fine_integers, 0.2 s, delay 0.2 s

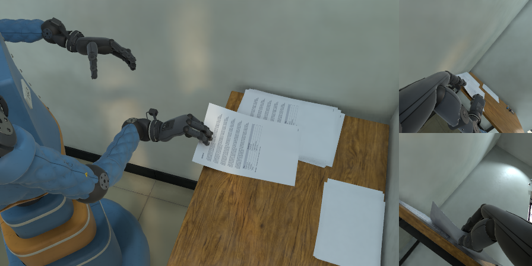R 536 -142 31, 70 -51 -49, 39 -30 87, 0, tips 17 36 125, 24 50 125, 6 52 126, -13 48 121. L 361 102 179, 4 -96 -29, -100 -6 5, 96, tips 17 13 122, 29 -106 124, 6 -107 125, -18 -107 121. Camera 207 -793 1016, 25 54 -80, 89 -46 -3
53644,-14162,3093,19163,9551,5756,0,1653,3594,12453,2374,5018,12484,560,5195,12609,-1263,4788,12136,36085,10181,17864,14817,-13536,10534,9600,1684,1261,12197,2905,-10594,12350,560,-10686,12460,-1800,-10704,12098

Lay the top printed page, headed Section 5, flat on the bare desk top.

54468,-14836,7939,19809,9851,5497,0,1754,4802,12102,2282,4312,12214,560,4567,12282,-1223,4847,12130,36086,10199,17861,14820,-13549,10539,9600,1683,1261,12197,2905,-10594,12350,560,-10685,12460,-1800,-10704,12098
